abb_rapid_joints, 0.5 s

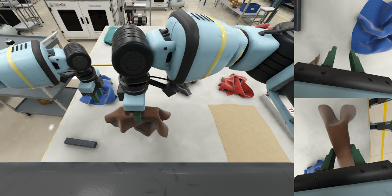R joints 117 10 -86 109 97 -93 11, 356 28 1038, 0 0 -100, -100 2 0, 42. L joints 109 45 -95 101 87 -84 -34, 499 228 937, 0 0 -100, 100 -1 0, 36. Torso joints 451. Base. Head 0 52. Camera 162 0 1359, 62 0 -79, 0 -100 0
T_ROB_R: MoveAbsJ [117.1,9.7,-85.6,109.3,97.5,-93.3,11.2], vmax, fine, tool0;
T_ROB_R: g_MoveTo 41.9;
T_ROB_L: MoveAbsJ [109.1,45.0,-94.5,101.5,87.1,-84.5,-33.8], vmax, fine, tool0;
T_ROB_L: g_MoveTo 35.6;
Set_torso [451.4];
Set_base [0.0,0.0,0.0];
Set_head [0.0,52.0];

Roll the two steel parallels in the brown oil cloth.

T_ROB_R: MoveAbsJ [117.3,9.7,-85.4,109.2,97.7,-93.5,11.2], vmax, fine, tool0;
T_ROB_R: g_MoveTo 32.0;
Set_base [-0.1,0.0,0.0];
Set_head [-0.1,52.0];
